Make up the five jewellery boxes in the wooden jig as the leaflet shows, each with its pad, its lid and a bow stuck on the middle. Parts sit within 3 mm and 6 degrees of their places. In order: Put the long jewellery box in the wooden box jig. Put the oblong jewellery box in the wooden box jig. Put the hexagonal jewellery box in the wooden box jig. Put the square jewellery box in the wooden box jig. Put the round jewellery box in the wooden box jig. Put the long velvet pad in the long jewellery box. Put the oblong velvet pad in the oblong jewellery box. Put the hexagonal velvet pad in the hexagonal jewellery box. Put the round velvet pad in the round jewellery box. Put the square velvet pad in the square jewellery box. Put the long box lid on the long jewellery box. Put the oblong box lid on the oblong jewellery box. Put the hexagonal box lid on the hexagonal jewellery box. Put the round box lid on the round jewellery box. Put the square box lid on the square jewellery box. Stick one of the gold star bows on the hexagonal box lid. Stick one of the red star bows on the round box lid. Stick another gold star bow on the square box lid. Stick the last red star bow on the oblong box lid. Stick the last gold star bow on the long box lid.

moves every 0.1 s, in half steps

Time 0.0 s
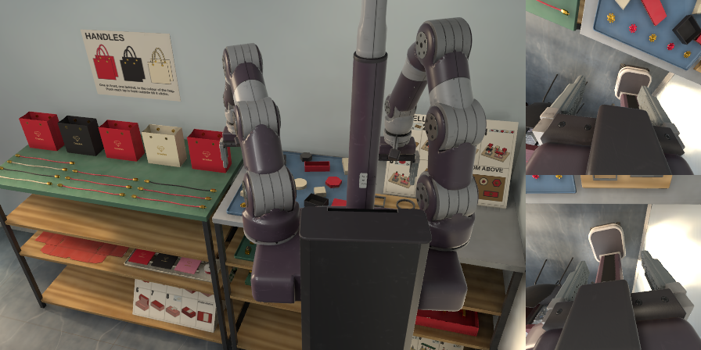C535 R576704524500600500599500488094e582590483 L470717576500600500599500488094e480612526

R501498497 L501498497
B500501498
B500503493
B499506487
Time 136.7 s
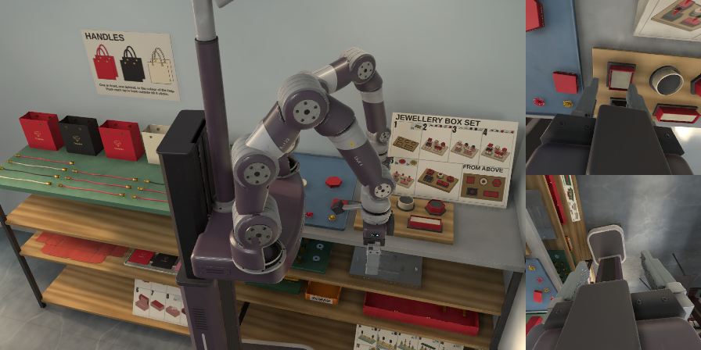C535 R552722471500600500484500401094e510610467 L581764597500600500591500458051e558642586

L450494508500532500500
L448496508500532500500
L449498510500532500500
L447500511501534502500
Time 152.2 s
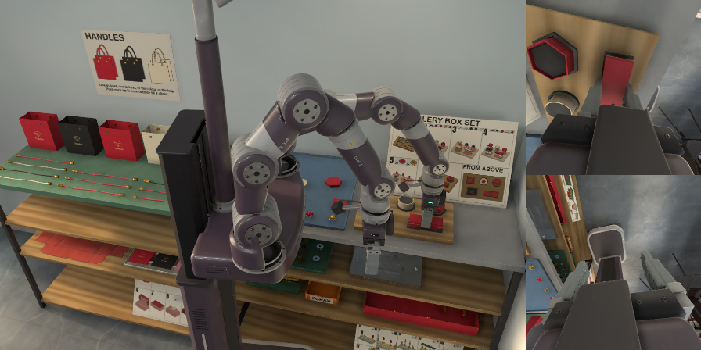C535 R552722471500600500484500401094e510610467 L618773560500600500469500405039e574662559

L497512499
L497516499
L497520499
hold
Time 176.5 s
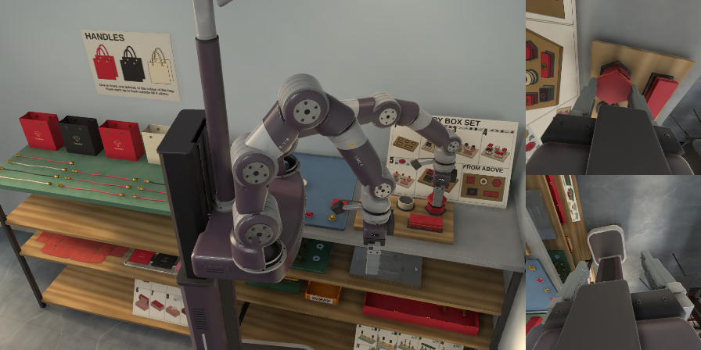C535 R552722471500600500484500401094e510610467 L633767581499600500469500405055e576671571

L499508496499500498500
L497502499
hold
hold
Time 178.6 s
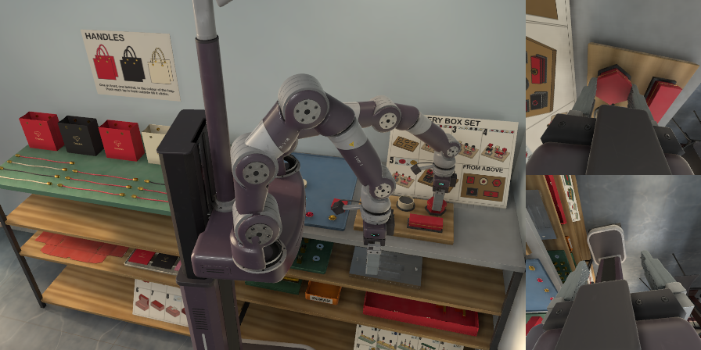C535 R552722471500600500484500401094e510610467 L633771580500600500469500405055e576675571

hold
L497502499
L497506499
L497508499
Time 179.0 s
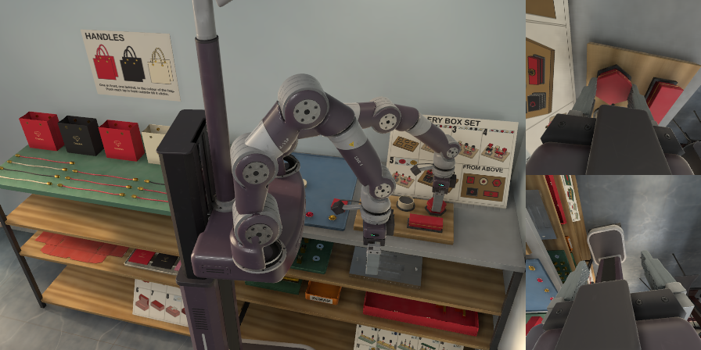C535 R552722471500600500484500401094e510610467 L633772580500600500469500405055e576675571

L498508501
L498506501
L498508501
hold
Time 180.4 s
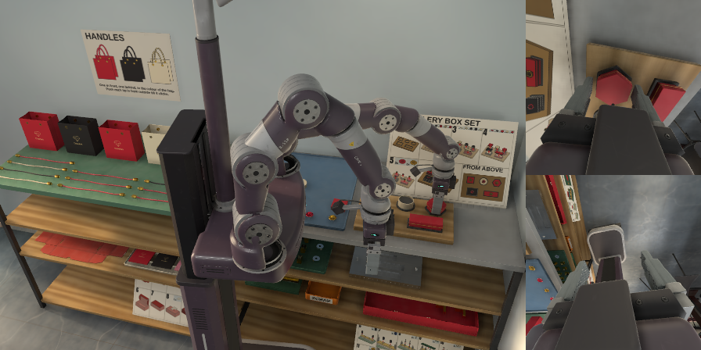C535 R552722471500600500484500401094e510610467 L633773580500600500468500405070e576676571

L499490498
L498484501
L492472502
L483466506
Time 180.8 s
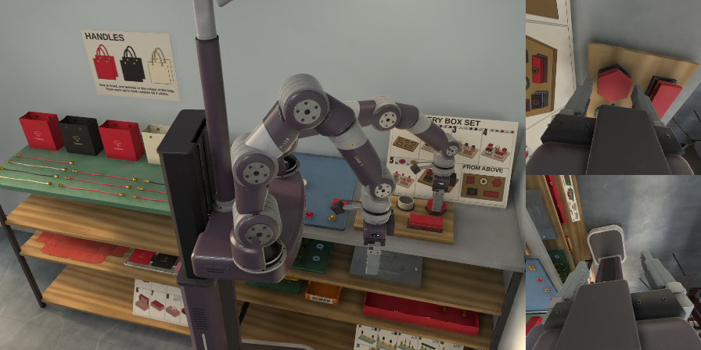C535 R552722471500600500484500401094e510610467 L633770581500600500468500405070e576673571

L463472516
L440486528
L423494535
L414496538
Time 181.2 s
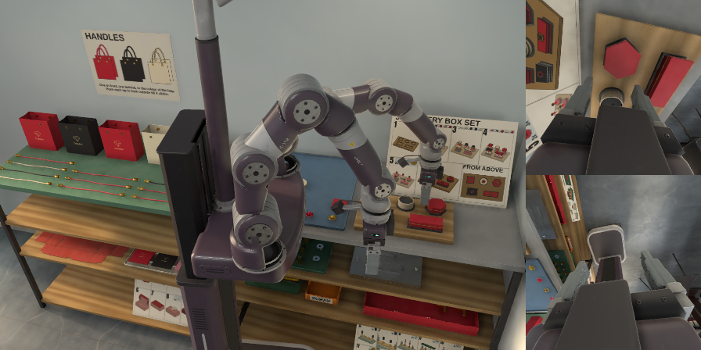C535 R552722471500600500484500401094e510610467 L621766586501600500468500405070e572660575

L407498538
L407498538
L407500538
L409500538
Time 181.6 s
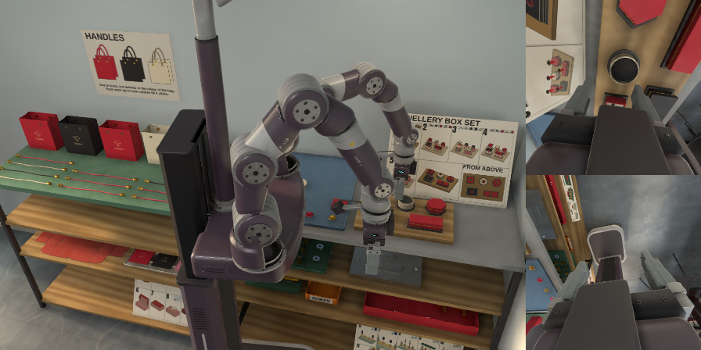C535 R552722471500600500484500401094e510610467 L602766595501600500468500405070e564651582

L411498537
L411498537
Re500502500 L412498539e471478539
L412498541
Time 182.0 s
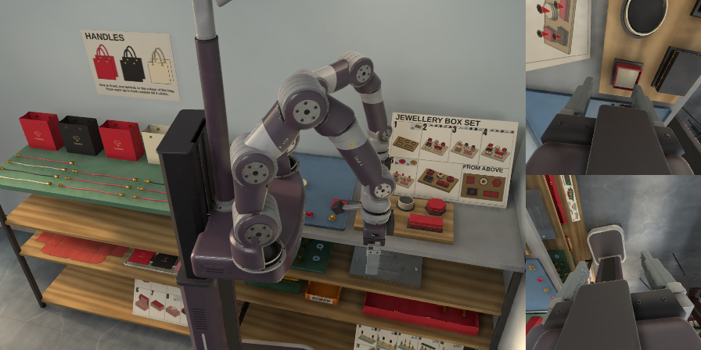C535 R552722471500600500484500401094e510610467 L582766604501600500468500405070e557645590

L412500539501498502500
L411498537
L411498537
L411498537
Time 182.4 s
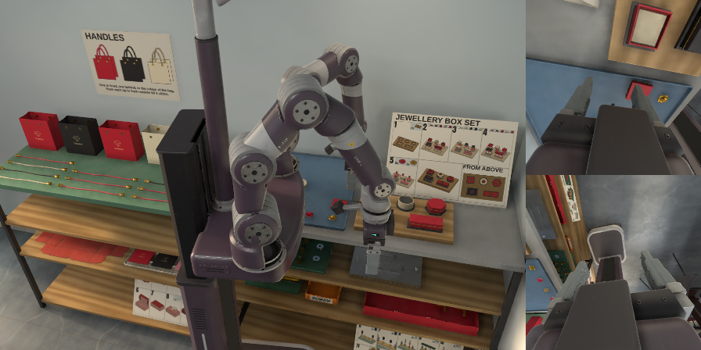C535 R552722471500600500484500401094e510610467 L563766612501600499469500405070e547642599

L411498537
L411498537
L412498539
L409500538
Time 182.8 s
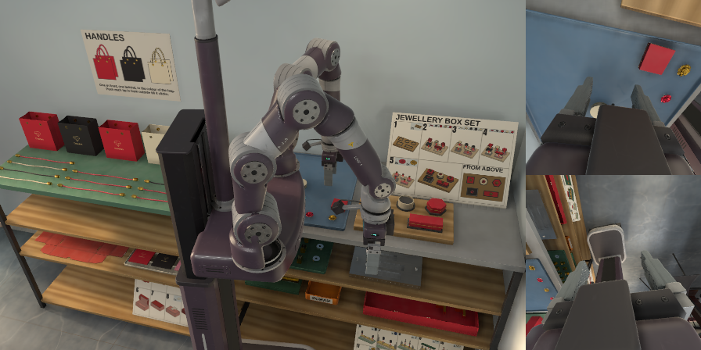C535 R552722471500600500484500401094e510610467 L544766620501600499469500405070e535640608

L410500540
L410498542
L417504537
L430516531
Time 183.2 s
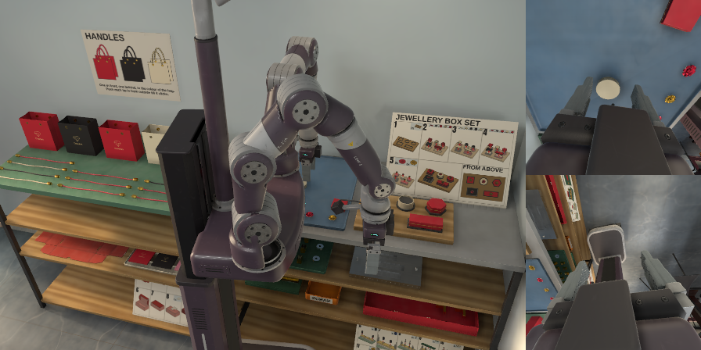C535 R552722471500600500484500401094e510610467 L526766629501600499469500405070e520641616

L454530519
L476536512
L491530505
L498520501
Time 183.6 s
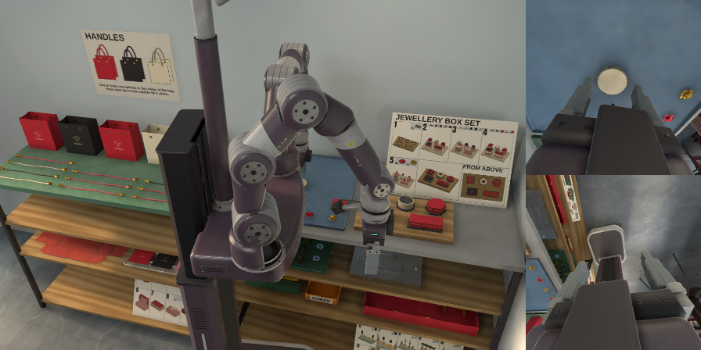C535 R552722471500600500484500401094e510610467 L519773632500600499469499405070e516647620

L499508498
hold
L499498498
hold
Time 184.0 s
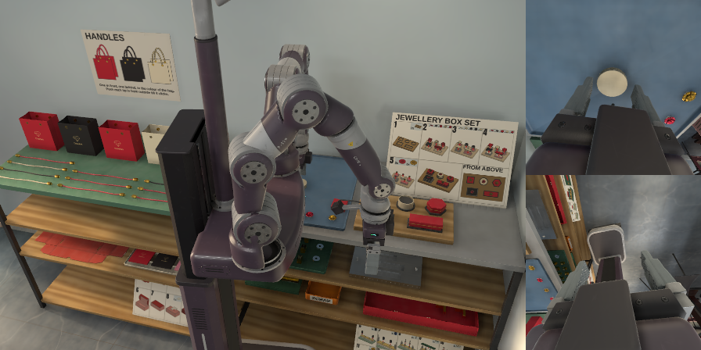C535 R552722471500600500484500401094e510610467 L519774632500600500469500405070e516648621

hold
hold
L498504501
L498512501
L497516499
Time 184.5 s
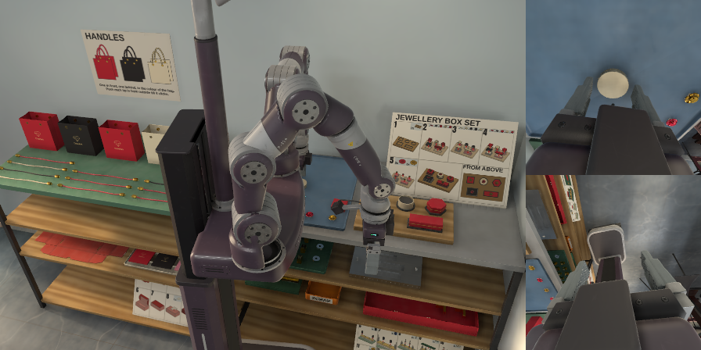C535 R552722471500600500484500401094e510610467 L519776632500600500469500405070e516650621

L497518499
L497516499
L499514498
hold
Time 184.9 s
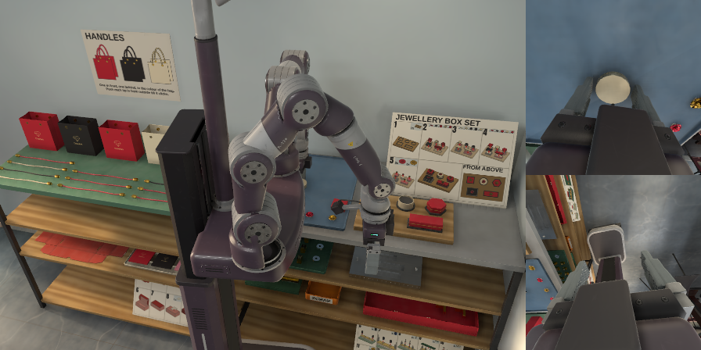C535 R552722471500600500484500401094e510610467 L519780632500600500469500405070e516654623

L499500498
hold
hold
L498498501500500500494
hold
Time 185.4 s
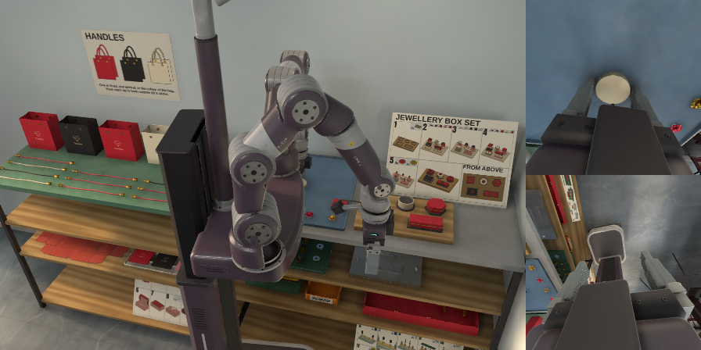C535 R552722471500600500484500401094e510610467 L519780633500600500469500405064e516654623

L499498498500500500494
hold
L499498498502500499494
hold
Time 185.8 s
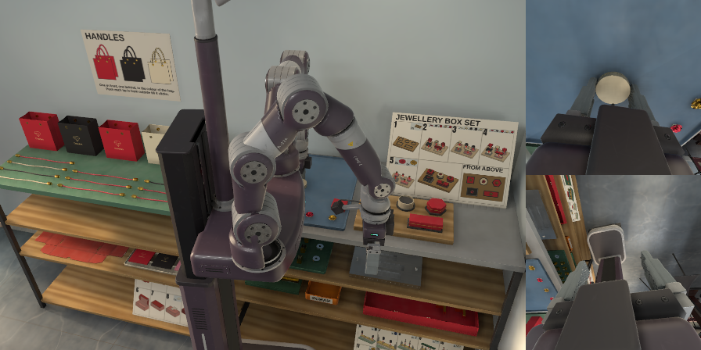C535 R552722471500600500484500401094e510610467 L519780633500600500469500405058e516654623

L499498498500500500500
hold
L499498498500500500494
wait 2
L500492500
L500482500
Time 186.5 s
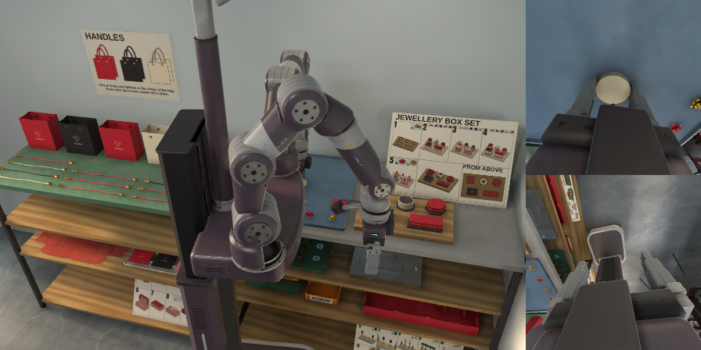C535 R552722471500600500484500401094e510610467 L519780633500600500469500405058e516653623

L499468498
L499454498
L505436496
L514430491
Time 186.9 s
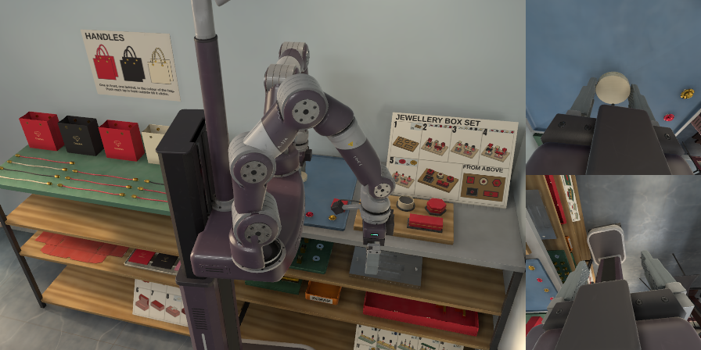C535 R552722471500600500484500401094e510610467 L519772633500600500469500405058e516644619

L541448478
L569470465
L585486458
L591494456
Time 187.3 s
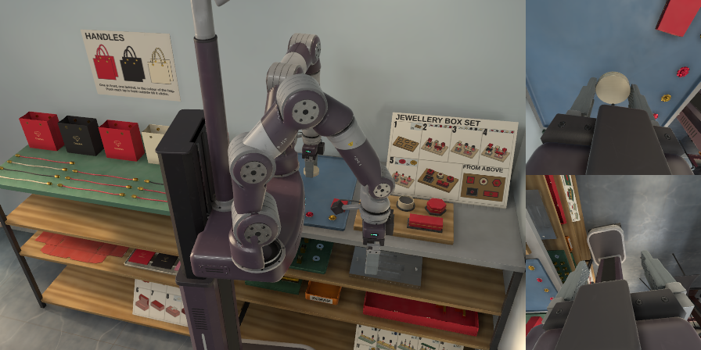C535 R552722471500600500484500401094e510610467 L530762627500600501469500405058e525637611

L590498454
L588500453
L588500455
L588500455
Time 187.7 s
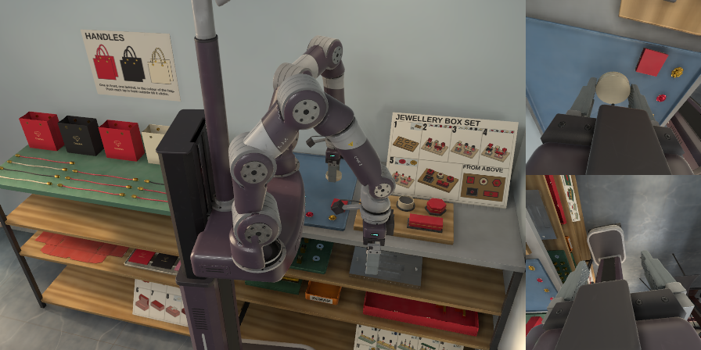C535 R552722471500600500484500401094e510610467 L552762617499600501469500405058e539638602

L588498453
L585496451
L586498453
L587500457
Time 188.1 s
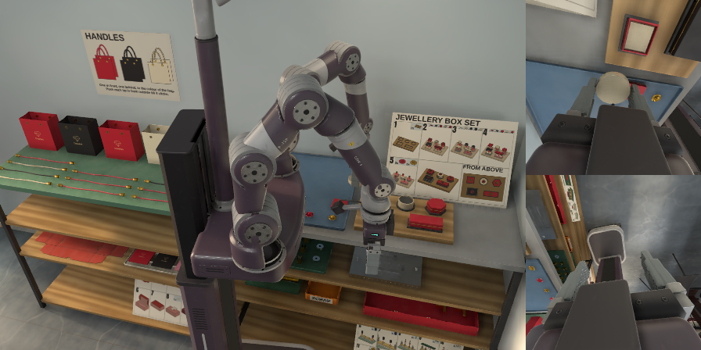C535 R552722471500600500484500401094e510610467 L571762607499600501469500405058e550640593

L587498457
L588496455
L590498452
L588502453
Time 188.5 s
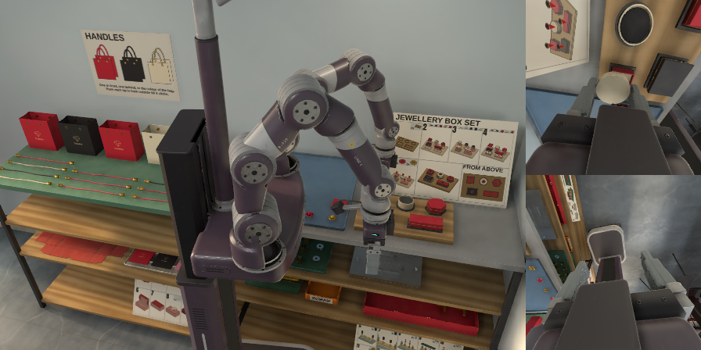C535 R552722471500600500484500401094e510610467 L591762598499600500469500405058e559644584

L583506457
L574510461
L555520470
L537528478
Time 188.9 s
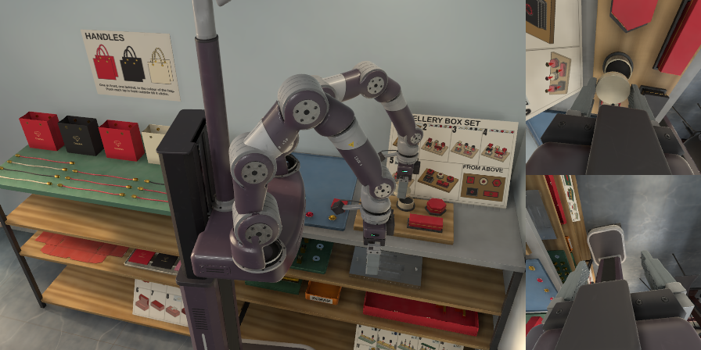C535 R552722471500600500484500401094e510610467 L606764590499600500469500405058e567651578

L519524488
L504516494
L499508496
hold
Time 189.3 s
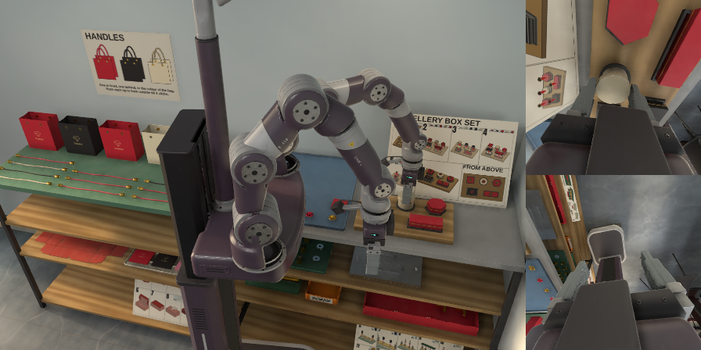C535 R552722471500600500484500401094e510610467 L609769589500600500469500405058e568656577

L497498499
hold
hold
L499500498
L499500496
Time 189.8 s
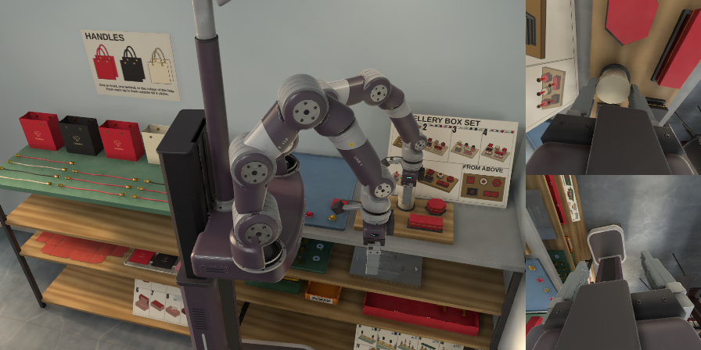C535 R552722471500600500484500401094e510610467 L609769589500600500469500405058e569656577

L499500496
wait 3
L497498499
hold
L497500499
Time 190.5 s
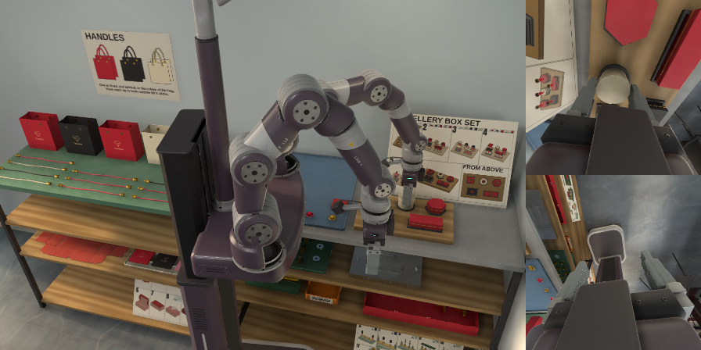C535 R552722471500600500484500401094e510610467 L609769588500600500469500405058e569656577

L497502499
L497504499
L499504498
hold
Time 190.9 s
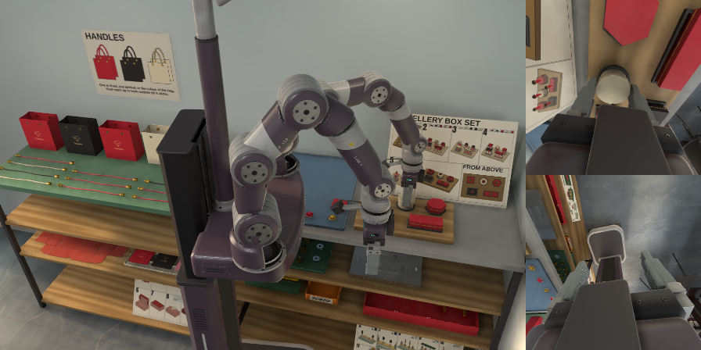C535 R552722471500600500484500401094e510610467 L609770588500600500469500405058e569657577

hold
hold
L497502499
L497506499
L497508499
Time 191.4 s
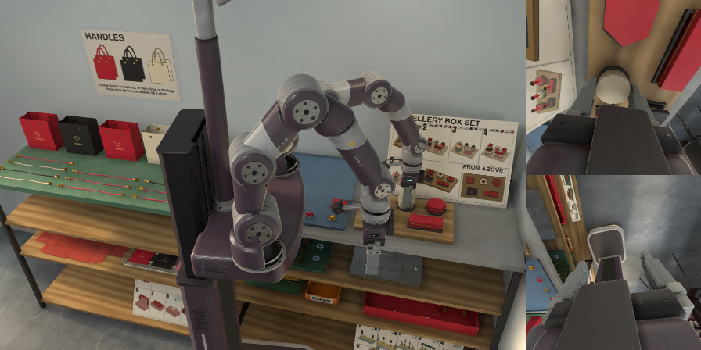C535 R552722471500600500484500401094e510610467 L609771588500600500469500405058e569658577

L497510499
L497510499
L497510499
hold
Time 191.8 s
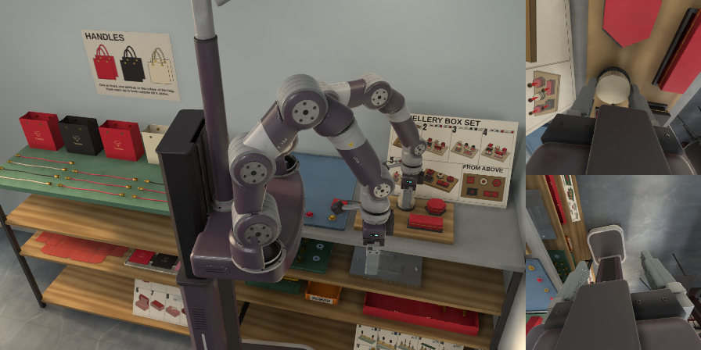C535 R552722471500600500484500401094e510610467 L609772588500600500469500405058e570659577

hold
hold
L497506499500500500514
L497502499500500500510
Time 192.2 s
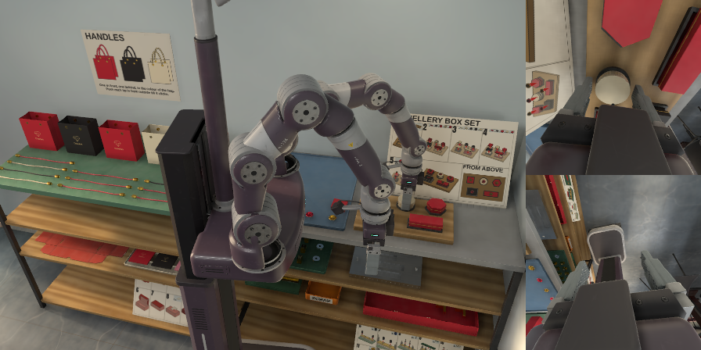C535 R552723471500600500484500401094e510610467 L609773588500600500469500405072e570659577

hold
hold
hold
L497494499500500500506
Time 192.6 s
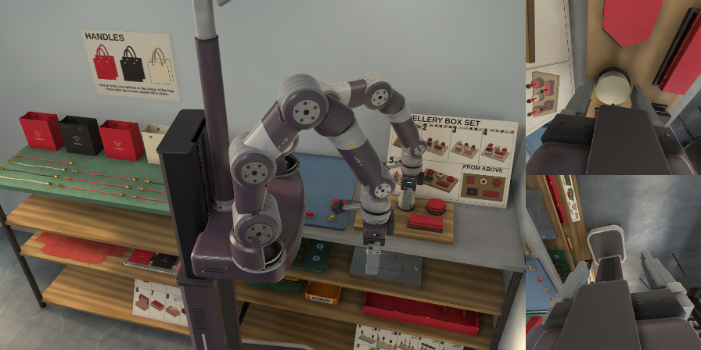C535 R552722471500600500484500401094e510610467 L609773588500600500469500405068e570659577

L497490499
L497484499
L494474500
L488468502
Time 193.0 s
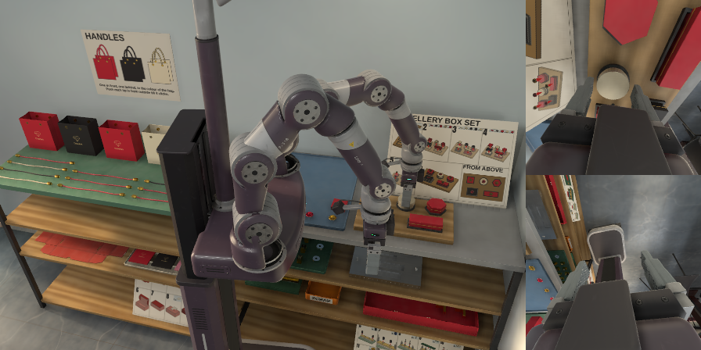C535 R552722471500600500484500401094e510610467 L609769588500600500469500405068e569656577

L464472505
L437482508500502500500
L421492511
L414496513500502500500
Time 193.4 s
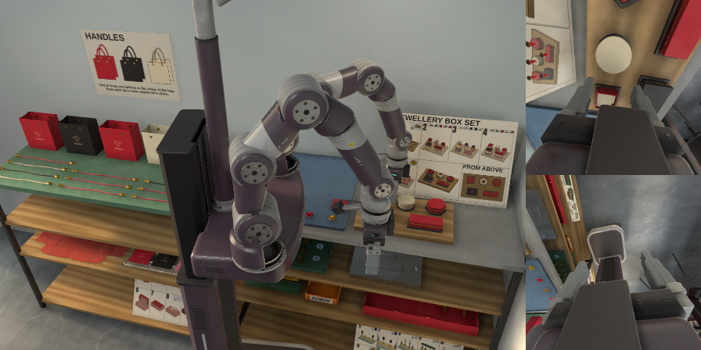C535 R552722471500600500484500401094e510610467 L595766590501600500468500405068e564648579

L408498513500504500500
L408496513
L409496512501502502500
L407496511
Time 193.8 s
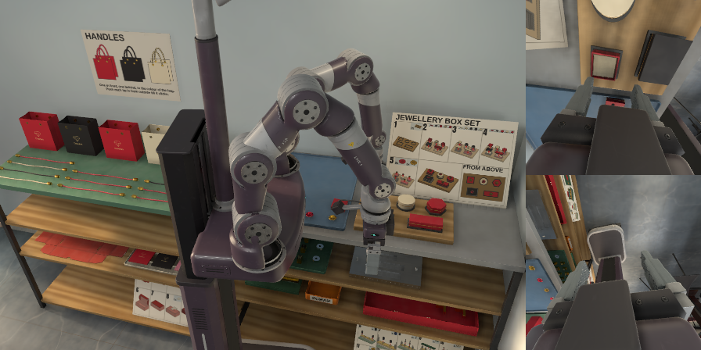C535 R552722471500600500484500401094e510610467 L575765593501600500466500406068e556642584

L408498513501504502500
L410500514
L416508514
L430518510501502502500
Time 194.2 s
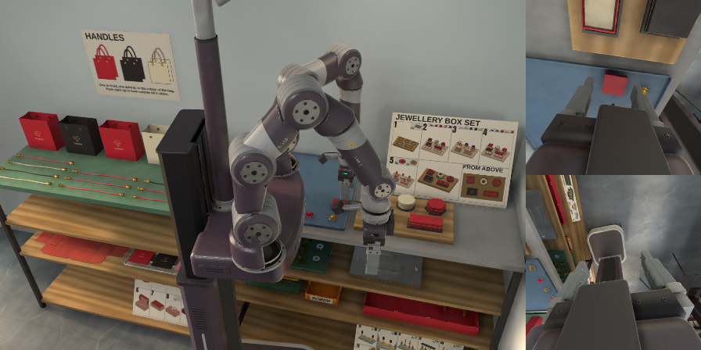C535 R552722471500600500484500401094e510610467 L556767596500600500464500407068e549640590

L455530504
L481534500
L494526500
L497516499500500500500
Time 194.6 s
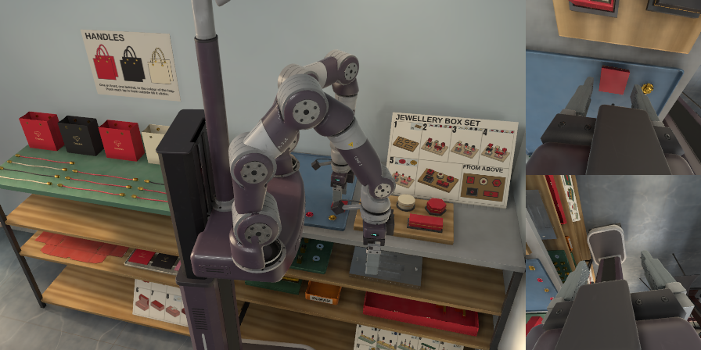C535 R552722471500600500484500401094e510610467 L552773597500600500464500407068e548646594

hold
hold
hold
hold
L499506498
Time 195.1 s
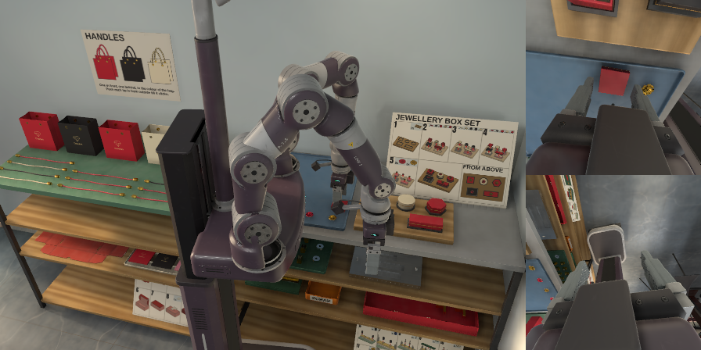C535 R552722471500600500484500401094e510610467 L552774597500600500464500407068e548647594

L499514498
L497520497
L497520499
L497518499
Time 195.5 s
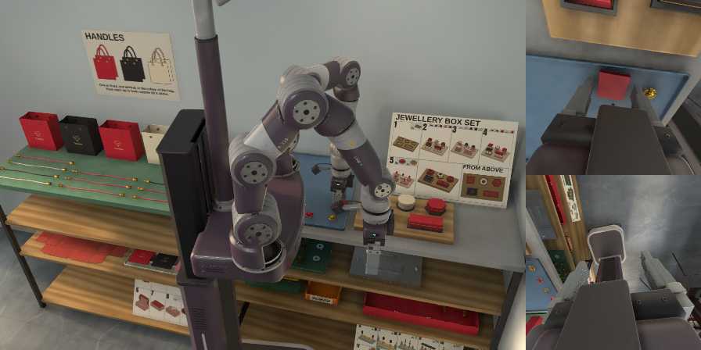C535 R552722471500600500484500401094e510610467 L552778597500600500464500407068e550651595

L497514499
L499508498
hold
L497498499
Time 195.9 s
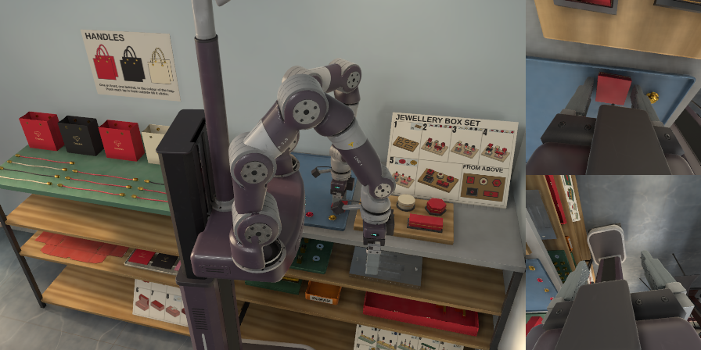C535 R552722471500600500484500401094e510610467 L552781597500600500464500407068e551654595

hold
L497498499500500500494
hold
hold
L500498500500500500494
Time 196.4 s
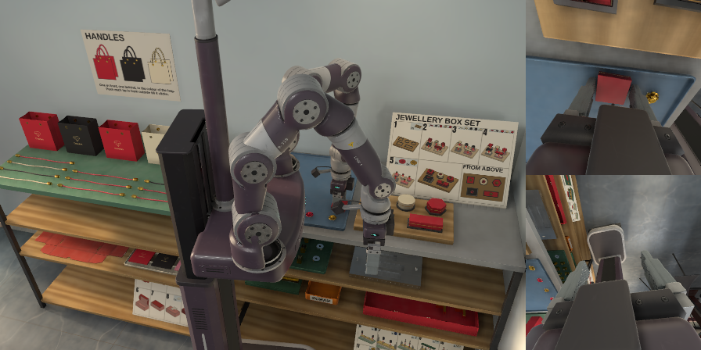C535 R552722471500600500484500401094e510610467 L552781597500600500464500407062e550654595

hold
L497498499502500499494
hold
L497498499500500500494
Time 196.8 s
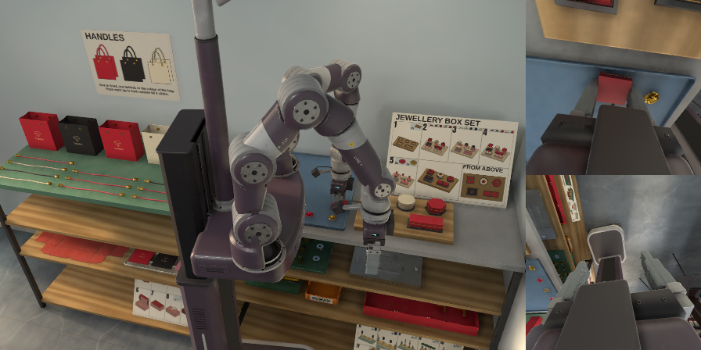C535 R552722471500600500484500401094e510610467 L552781597500600500464500407051e551653595

hold
hold
hold
hold
L499490498
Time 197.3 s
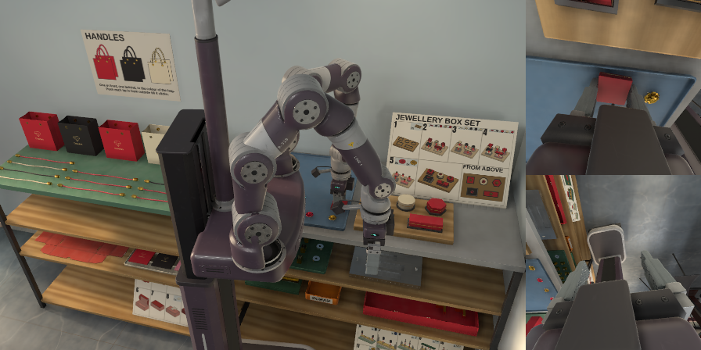C535 R552722471500600500484500401094e510610467 L552780597500600500464500407051e550653595

L499482498
L497470499
L500456500
L502440499
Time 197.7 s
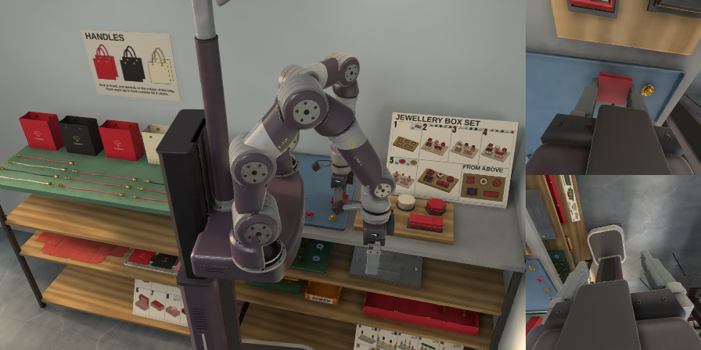C535 R552722471500600500484500401094e510610467 L553773597500600500464500407051e548647594

L512432498
L544448499500498500500
L573470498500496500500
L590486498500496500500
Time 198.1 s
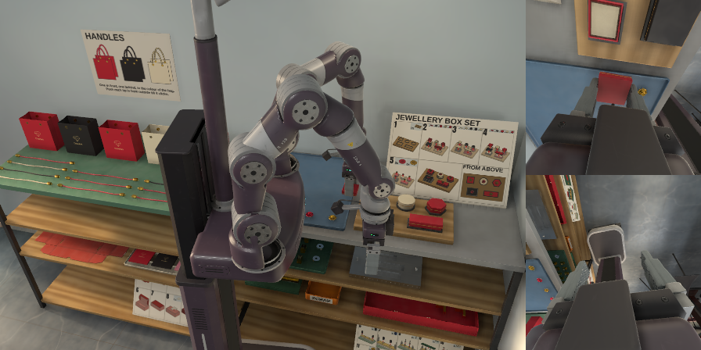C535 R552722471500600500484500401094e510610467 L562763597500600500465500406051e548638588

L592496500500496500500
L585502498500496500500
L574506495499496498500
L555514495499496498500
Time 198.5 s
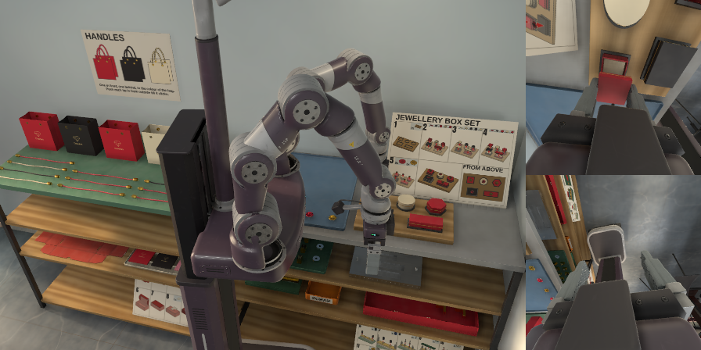C535 R552722471500600500484500401094e510610467 L582764596499600500468500405051e556642585

L535522497
L516520499
L503516497
hold
